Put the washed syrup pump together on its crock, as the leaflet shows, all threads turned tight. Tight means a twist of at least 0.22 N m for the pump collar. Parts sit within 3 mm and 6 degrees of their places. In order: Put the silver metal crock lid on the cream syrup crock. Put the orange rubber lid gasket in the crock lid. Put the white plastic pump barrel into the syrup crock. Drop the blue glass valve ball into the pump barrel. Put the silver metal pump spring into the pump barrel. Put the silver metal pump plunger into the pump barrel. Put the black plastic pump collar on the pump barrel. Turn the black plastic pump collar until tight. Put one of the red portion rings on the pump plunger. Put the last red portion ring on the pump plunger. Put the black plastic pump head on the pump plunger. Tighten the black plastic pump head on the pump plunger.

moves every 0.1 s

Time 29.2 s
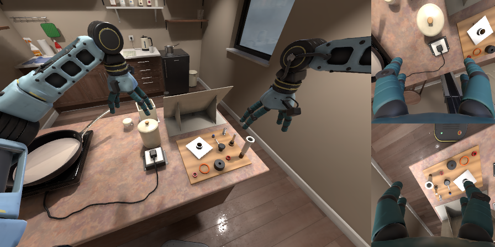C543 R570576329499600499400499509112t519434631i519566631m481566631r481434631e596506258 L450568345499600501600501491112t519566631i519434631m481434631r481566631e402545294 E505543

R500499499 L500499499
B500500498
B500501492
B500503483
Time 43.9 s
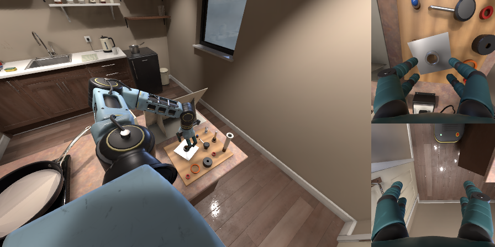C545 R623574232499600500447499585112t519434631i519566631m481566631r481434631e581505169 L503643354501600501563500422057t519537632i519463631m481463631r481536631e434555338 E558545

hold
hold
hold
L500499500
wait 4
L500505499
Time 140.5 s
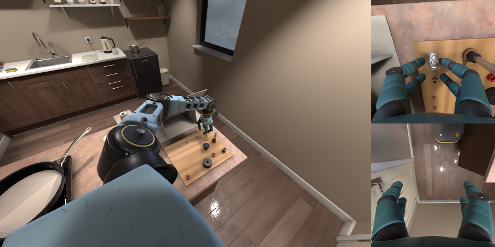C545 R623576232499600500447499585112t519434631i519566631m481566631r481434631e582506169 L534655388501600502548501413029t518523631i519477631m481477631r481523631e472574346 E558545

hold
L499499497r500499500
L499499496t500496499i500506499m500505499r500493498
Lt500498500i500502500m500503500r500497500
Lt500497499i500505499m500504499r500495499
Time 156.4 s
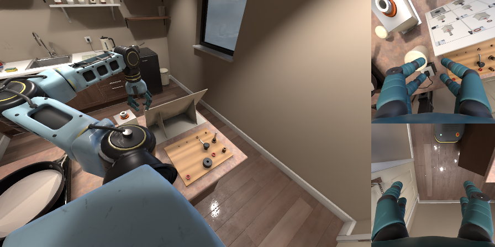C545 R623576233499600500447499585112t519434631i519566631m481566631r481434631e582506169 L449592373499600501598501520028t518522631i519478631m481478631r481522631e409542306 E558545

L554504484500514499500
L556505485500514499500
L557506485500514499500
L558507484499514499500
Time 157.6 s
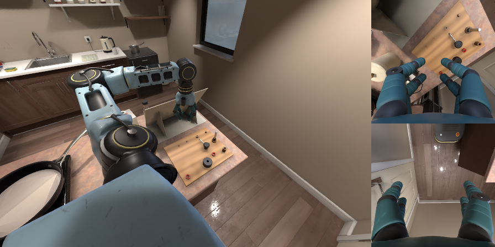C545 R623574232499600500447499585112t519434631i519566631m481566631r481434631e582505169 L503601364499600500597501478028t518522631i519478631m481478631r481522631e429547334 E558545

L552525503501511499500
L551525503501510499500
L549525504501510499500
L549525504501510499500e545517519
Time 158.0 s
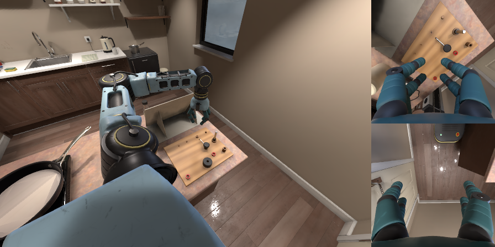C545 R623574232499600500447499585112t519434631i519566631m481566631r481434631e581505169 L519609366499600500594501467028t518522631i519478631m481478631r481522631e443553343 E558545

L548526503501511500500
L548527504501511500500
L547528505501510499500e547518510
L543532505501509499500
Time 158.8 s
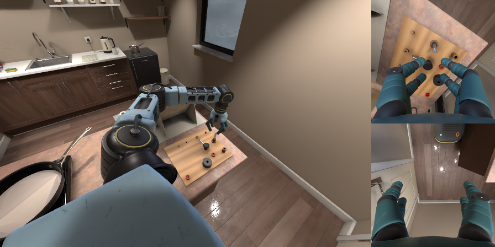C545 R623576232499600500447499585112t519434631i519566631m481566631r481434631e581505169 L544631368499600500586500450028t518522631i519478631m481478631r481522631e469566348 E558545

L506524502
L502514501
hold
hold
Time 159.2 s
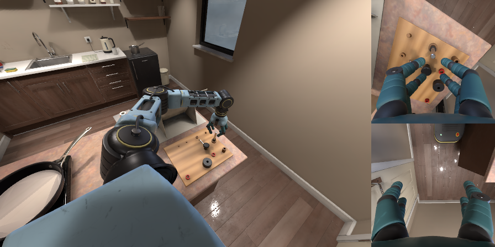C545 R623576232499600500447499585112t519434631i519566631m481566631r481434631e581505168 L546636369500600501586501449028t518522631i519478631m481478631r481522631e471568348 E558545

hold
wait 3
L500501500i500501500
L500504500500501500500i500502500m500501500r500499500
L500508500t500496499i500507498m500506498r500493498
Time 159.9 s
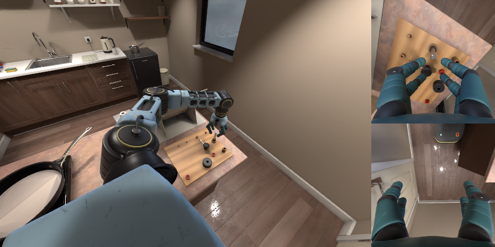C545 R623576232499600500447499585112t519434631i519566631m481566631r481434631e582505169 L546637369500600501586501449027t518522631i519479631m481478631r481522631e471568348 E558545

L500512500t500501500i500501500m500501500r500499500
L501514500t500497500i500505499m500505499r500495499
L501515499t500501501i500499501m500499501r500501501
L500514498t500497499i500504499m500504499r500496499
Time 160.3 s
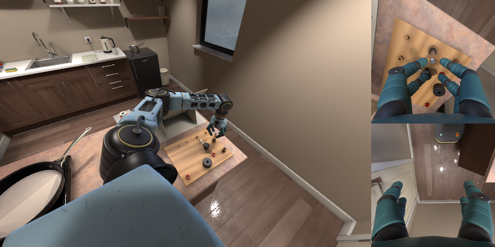C545 R623576232499600500447499585112t519434631i519566631m481566631r481434631e581505169 L546641369500600501586501448022t518520631i519482631m481482631r481518631e472570347 E558545

L499513498t500499500i500498500m500498500r500502500
L498510499i500498500m500498500r500502500
L498507499t500501501
hold
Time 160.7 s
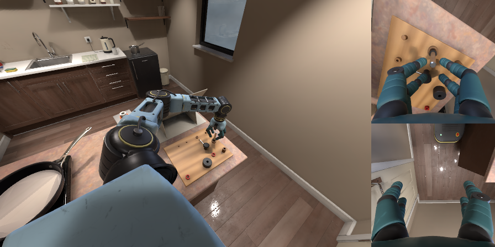C545 R623576232499600500447499585112t519434631i519566631m481566631r481434631e581505169 L546645369500600501586501448023t518520631i519481631m481480630r481520631e473571347 E558545

hold
hold
hold
Lt500494500i500504501m500504501r500496501
hold
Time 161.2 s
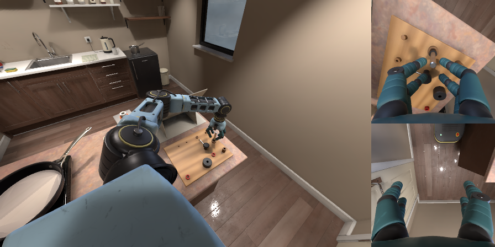C545 R623576232499600500447499585112t519434631i519566631m481566631r481434631e581505169 L546645369500600501586501448022t518519631i519481631m481480631r481520631e473571347 E558545

Li500505500r500496500
Lt500494500i500506500m500505500r500494500
Lt500494500i500506500m500506500r500494500
Lt500494500i500506500m500506500
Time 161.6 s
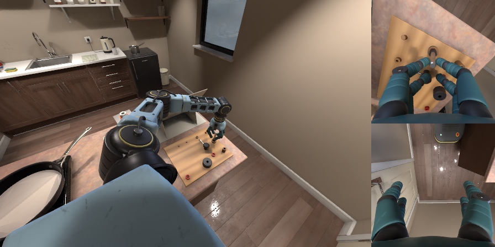C545 R623576232499600500447499585112t519434631i519566631m481566631r481434631e581505169 L546645369500600501586501448009t518512632i519486632m481487631r481513631e473571347 E558545

Lt500500499i500501500m500506500r500494500
Lm500506500r500494500
Lt500500499m500506500r500494500
Lt500497499i500505498m500502499r500498499
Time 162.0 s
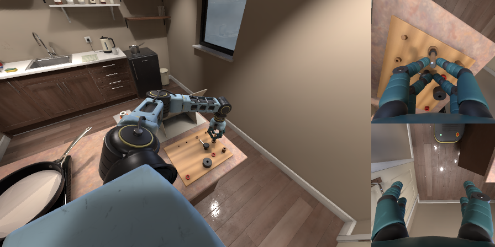C545 R623576232499600500447499585112t519434631i519566631m481566631r481434631e581505169 L546645369500600501586501448009t518512631i519487632m481493631r481507631e473571347 E558545

Lt500494499i500510497m500506497r500495497
Li500508497m500504497r500496497
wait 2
Lt500495498i500508497m500504498
Lr500496498
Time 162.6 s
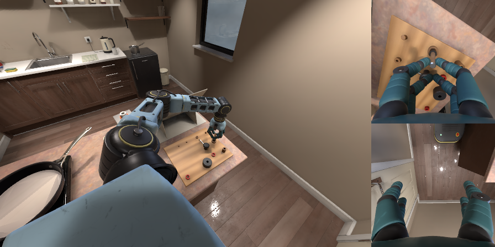C545 R623576232499600500447499585112t519434631i519566631m481566631r481434631e581505169 L546645369500600501586501448007t518511632i519487632m481494630r481507630e473571347 E558545

L500498499
L500495499i500509497
L500491498m500505498r500495498
L499488498t500495498
L499486498i500510496e500493502
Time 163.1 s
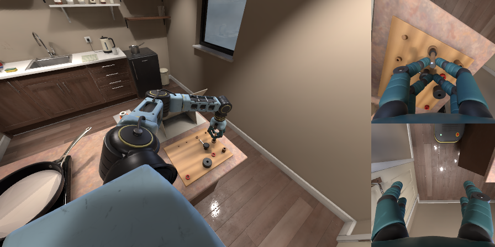C545 R623576232499600500447499585112t519434631i519566631m481566631r481434631e581505169 L546643369500600501585501448007t518511631i519487632m481494630r481506630e472571347 E558545

L499485499
L500488499m500506498
Lt500494497
Li500510496m500506497r500494497
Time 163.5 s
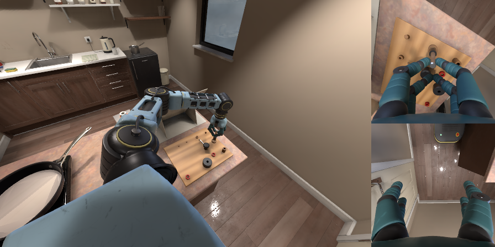C545 R623575232499600500447499585112t519434631i519566631m481566631r481434631e581505169 L546639369500600501585501448007t518511631i519488632m481494630r481506630e472568348 E558545

hold
Li500511496m500506497
Lr500493497
L499498499m500507497
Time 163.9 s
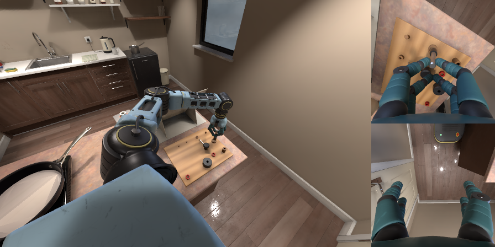C545 R623575232499600500447499585112t519434631i519566631m481566631r481434631e581505169 L546639369500600501586501448007t518511631i519488632m481494630r481506630e472568347 E558545

L499492499t500493498
L499485499i500512495
L497475499
L493467499t500493497r500492497
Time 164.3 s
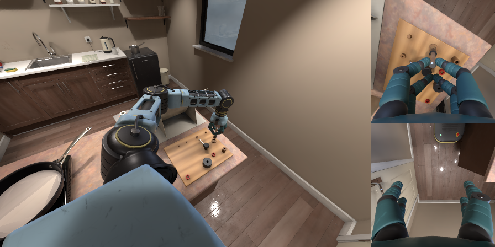C545 R623575232499600500447499585112t519434631i519566631m481566631r481434631e581505168 L546634369500600502586501448007t518511631i519488632m481494630r481506630e471567348 E558545

L487463497m500508497
L481463495t500492497i500513495m500508496r500491496
L474466494500499500500i500514494m500509496
L469468492
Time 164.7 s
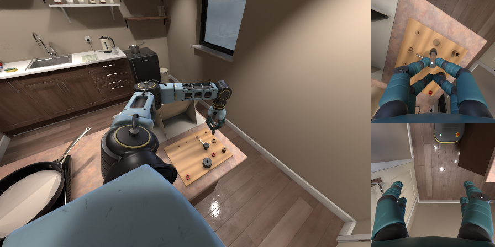C545 R623575232499600500447499585112t519434631i519566631m481566631r481434631e581505169 L540623368501600502586500449007t518511631i519488632m481494630r481506630e465563348 E558545

L466471491499498501500
L464471491
L463472491
L462473492499499500500
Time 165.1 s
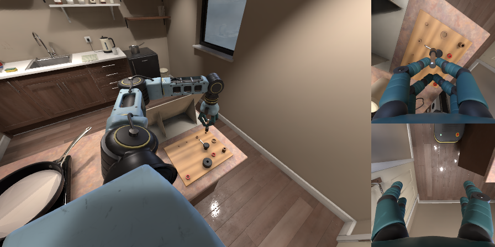C545 R623575232499600500447499585112t519434631i519566631m481566631r481434631e582506169 L529614366500600502587501450007t518511631i519488632m481494630r481506630e454558347 E558545

L461473491499498500500
L460473490
L460472490
L460472490500499501500
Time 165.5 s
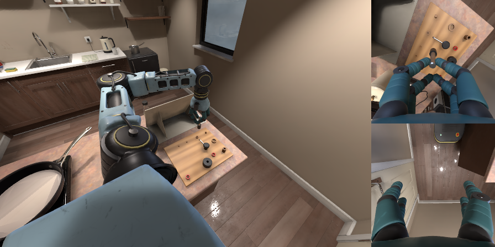C545 R623575232499600500447499585112t519434631i519566631m481566631r481434631e582506169 L516606363501600501587500451007t518511631i519488632m481494630r481506630e442553343 E558545

L460472490500498501500e468488481
L461472490
L461473490
L461473490499499501500
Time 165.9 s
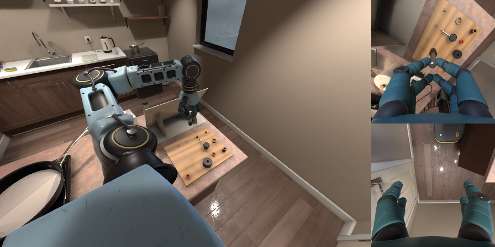C545 R623575232499600500447499585112t519434631i519566631m481566631r481434631e582505169 L504596361500600502588501453006t518511631i519488632m481494630r481506630e431548336 E558545

L460475492
L459476494499498500500e473494474
L458481495
L457485496500498500500
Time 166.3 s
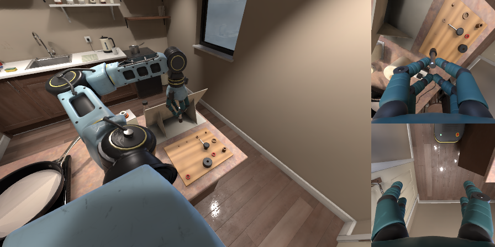C545 R623575232499600500447499585112t519434631i519566631m481566631r481434631e582506169 L491589360501600502589500454006t518511631i519488632m481494630r481506630e422545327 E558545

L455489496500498501500
L455491497500498501500
L454492498499498501500
L454492499499498500500e482501469
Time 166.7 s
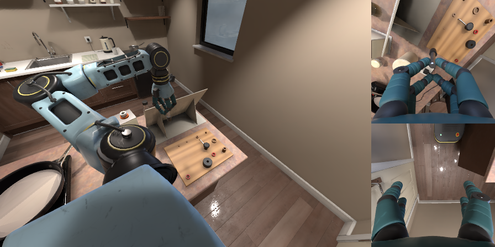C545 R623575232499600500447499585112t519434631i519566631m481566631r481434631e582506169 L477587360500600501590500456006t518511631i519488632m481494630r481506630e414544317 E558545

L454492500500497500500
L455492499
L454492499500498501500
L454493500500498501500
